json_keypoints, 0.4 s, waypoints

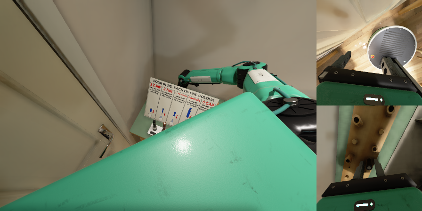R 555 -437 833, 0 0 -100, -93 36 0, 31. L 130 289 706, 0 0 -100, 0 -100 0, 110. Base. Head -26 60. Camera 113 -30 1674, 45 -22 -87, -43 -90 0
{"right": {"points": [554.4, -437.3, 953.5, 578.4, -446.4, 833.5, 530.8, -427.8, 833.4]}, "left": {"points": [130.0, 288.9, 826.1, 130.2, 223.9, 706.1, 130.3, 353.9, 706.1]}, "base": [0.0, 0.0, 0.000], "head": [-0.450, 1.050]}

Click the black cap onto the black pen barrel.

{"right": {"points": [555.1, -436.2, 953.1, 564.2, -439.9, 833.1, 545.6, -432.6, 833.1]}, "left": {"points": [130.1, 289.0, 826.0, 130.3, 223.9, 706.0, 130.4, 353.9, 706.0]}, "base": [-0.2, 0.0, 0.000]}
